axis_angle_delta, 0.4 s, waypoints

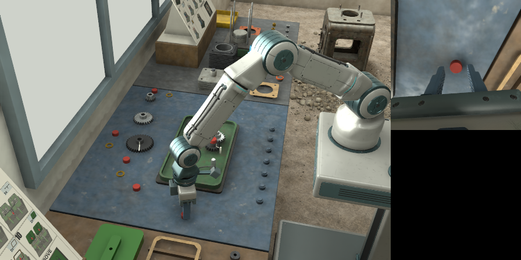R 535 334 22, 0 0 -100, -40 92 0, 41. Base. Camera 282 1265 1039, 19 -78 -60, -97 -24 1

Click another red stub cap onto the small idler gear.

position: 0.0 0.0 -1.6; rotation: 0.44 -0.88 -0.20 0.1
base: 0.0 0.0 0.0
